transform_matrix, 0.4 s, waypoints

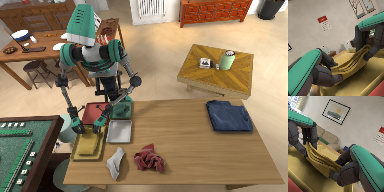R 577 -105 51, 50 39 -78, 75 26 61, 6, tips 16 31 125, 19 52 126, 3 51 126, -13 46 121, -28 49 109. L 577 -8 50, 49 -39 -78, -75 27 -61, 6, tips 16 -34 126, 21 -56 127, 4 -54 127, -13 -48 122, -28 -49 109. Base. Camera 1057 504 1108, -61 -7 -79, 0 100 -9
right matrix: -0.436 0.751 0.497 0.577 0.885 0.258 0.387 -0.105 0.163 0.608 -0.777 0.051; gripper: 0.006; thumb: 0.016 0.031 0.125; index: 0.019 0.052 0.126; middle: 0.003 0.051 0.126; ring: -0.013 0.046 0.121; little: -0.028 0.049 0.109
left matrix: -0.448 -0.746 0.492 0.577 -0.879 0.267 -0.395 -0.008 0.163 -0.610 -0.776 0.050; gripper: 0.006; thumb: 0.016 -0.034 0.126; index: 0.021 -0.056 0.127; middle: 0.004 -0.054 0.127; ring: -0.013 -0.048 0.122; little: -0.028 -0.049 0.109
base: 0.000 0.000 0.000

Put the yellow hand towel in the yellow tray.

right matrix: -0.436 0.751 0.496 0.577 0.885 0.258 0.387 -0.105 0.163 0.608 -0.777 0.049; gripper: 0.000; thumb: 0.018 0.057 0.115; index: 0.019 0.035 0.119; middle: 0.004 0.044 0.122; ring: -0.012 0.045 0.121; little: -0.027 0.049 0.109
left matrix: -0.448 -0.746 0.492 0.576 -0.879 0.268 -0.395 -0.008 0.163 -0.610 -0.776 0.049; gripper: 0.000; thumb: 0.018 -0.064 0.114; index: 0.020 -0.037 0.120; middle: 0.005 -0.043 0.122; ring: -0.012 -0.047 0.122; little: -0.028 -0.050 0.109
